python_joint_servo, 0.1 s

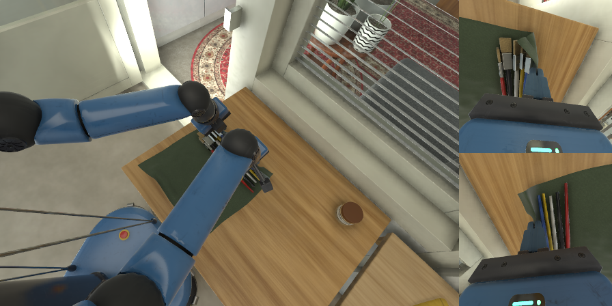R joints -19 11 76 -9 -64 -69, 570 -75 63, 41 0 -91, -91 0 -41, 2. L joints -19 11 76 -9 -64 -69, 568 76 62, 42 0 -91, 91 -1 42, 2. Torso joints 785. Base. Camera 293 -200 679, 35 27 -90, 76 -65 9
right.servo_j([-0.338, 0.193, 1.324, -0.149, -1.114, -1.196])
right.gripper.move(0.002)
left.servo_j([-0.339, 0.187, 1.330, -0.152, -1.113, -1.201])
left.gripper.move(0.002)
torso.move(0.785)
base.move(0.000, 0.000, 0.000)

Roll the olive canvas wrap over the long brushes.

right.servo_j([-0.346, 0.166, 1.357, -0.161, -1.105, -1.185])
right.gripper.move(0.000)
left.servo_j([-0.344, 0.159, 1.367, -0.155, -1.109, -1.194])
left.gripper.move(0.000)
